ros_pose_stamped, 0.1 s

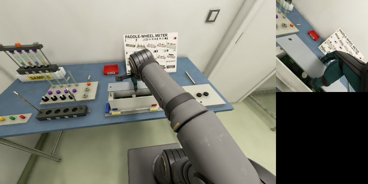R 394 120 179, 0 0 -100, 100 1 0, 53, tips 13 5 105, 20 71 105, 5 71 105. Base. Head -7 47. Camera 18 150 530, 68 -8 -73, -12 -99 0
pose: {position: {x: 0.3941, y: 0.1196, z: 0.1790}, orientation: {x: 0.705, y: 0.709, z: 0.001, w: 0.001}}
gripper: {position: 0.0526}
thumb: {thumb_x: 0.0129, thumb_y: 0.0055, thumb_z: 0.1046}
index: {index_x: 0.0197, index_y: 0.0707, index_z: 0.1051}
middle: {middle_x: 0.0053, middle_y: 0.0707, middle_z: 0.1050}
base: {forward: 0.0000, left: 0.0000, turn_left: 0.000}
head: {pan: -0.119, tilt: 0.822}

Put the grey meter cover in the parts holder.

pose: {position: {x: 0.4057, y: 0.0797, z: 0.1788}, orientation: {x: 0.705, y: 0.709, z: 0.001, w: 0.001}}
gripper: {position: 0.0382}
thumb: {thumb_x: 0.0138, thumb_y: 0.0265, thumb_z: 0.1025}
index: {index_x: 0.0188, index_y: 0.0602, index_z: 0.1043}
middle: {middle_x: 0.0051, middle_y: 0.0603, middle_z: 0.1032}
base: {forward: 0.0000, left: -0.0001, turn_left: 0.000}
